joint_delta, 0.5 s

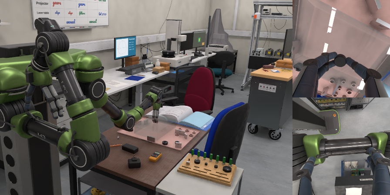R joints 2 78 132 2 111 -1, 252 -228 1261, 0 0 -100, 100 0 0, 126, tips 0 -75 146, 12 74 147, -12 74 147. L joints 82 40 76 -14 -81 -159, 149 868 832, 1 -4 -100, -27 96 -5, 20, tips 0 18 144, 12 -18 146, -12 -19 146. Torso joints 469. Base. Camera 978 -836 1586, -45 84 -29, 88 48 3

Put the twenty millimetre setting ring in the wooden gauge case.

R500499500500500500500 L494523462493505518485t500476488i500520492m500520492 B500500500
